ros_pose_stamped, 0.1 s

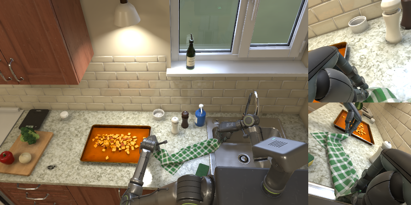R 622 58 1023, -4 18 -98, 24 96 16, 0, tips 17 45 149, 26 61 150, 4 58 149, -15 58 144, -33 60 130. L 591 460 956, 7 -23 -97, -95 -31 0, 0, tips 17 -49 148, 26 -62 150, 4 -57 149, -15 -57 145, -33 -59 129. Camera -384 311 2292, 73 11 -68, 9 -99 -7
right_pose: {position: {x: 0.6221, y: 0.0581, z: 1.0228}, orientation: {x: -0.120, y: -0.989, z: -0.085, w: 0.029}}
right_gripper: {position: 0.0000}
right_thumb: {thumb_x: 0.0169, thumb_y: 0.0452, thumb_z: 0.1490}
right_index: {index_x: 0.0255, index_y: 0.0607, index_z: 0.1498}
right_middle: {middle_x: 0.0044, middle_y: 0.0581, middle_z: 0.1495}
right_ring: {ring_x: -0.0150, ring_y: 0.0576, ring_z: 0.1442}
right_little: {little_x: -0.0329, little_y: 0.0602, little_z: 0.1304}
left_pose: {position: {x: 0.5913, y: 0.4600, z: 0.9562}, orientation: {x: 0.803, y: -0.584, z: 0.097, w: 0.071}}
left_gripper: {position: 0.0000}
left_thumb: {thumb_x: 0.0174, thumb_y: -0.0486, thumb_z: 0.1485}
left_index: {index_x: 0.0258, index_y: -0.0621, index_z: 0.1502}
left_middle: {middle_x: 0.0043, middle_y: -0.0566, middle_z: 0.1488}
left_ring: {ring_x: -0.0150, ring_y: -0.0571, ring_z: 0.1448}
left_little: {little_x: -0.0331, little_y: -0.0594, little_z: 0.1295}

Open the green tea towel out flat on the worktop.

right_pose: {position: {x: 0.6221, y: 0.0580, z: 1.0228}, orientation: {x: -0.120, y: -0.989, z: -0.085, w: 0.030}}
right_thumb: {thumb_x: 0.0184, thumb_y: 0.0579, thumb_z: 0.1453}
right_index: {index_x: 0.0243, index_y: 0.0517, index_z: 0.1468}
right_middle: {middle_x: 0.0048, middle_y: 0.0554, middle_z: 0.1479}
right_ring: {ring_x: -0.0150, ring_y: 0.0575, ring_z: 0.1443}
right_little: {little_x: -0.0327, little_y: 0.0606, little_z: 0.1304}
left_pose: {position: {x: 0.5914, y: 0.4599, z: 0.9563}, orientation: {x: 0.803, y: -0.584, z: 0.097, w: 0.071}}
left_thumb: {thumb_x: 0.0184, thumb_y: -0.0506, thumb_z: 0.1465}
left_index: {index_x: 0.0248, index_y: -0.0621, index_z: 0.1492}
left_middle: {middle_x: 0.0043, middle_y: -0.0636, middle_z: 0.1488}
left_ring: {ring_x: -0.0159, ring_y: -0.0651, ring_z: 0.1458}
left_little: {little_x: -0.0351, little_y: -0.0674, little_z: 0.1315}
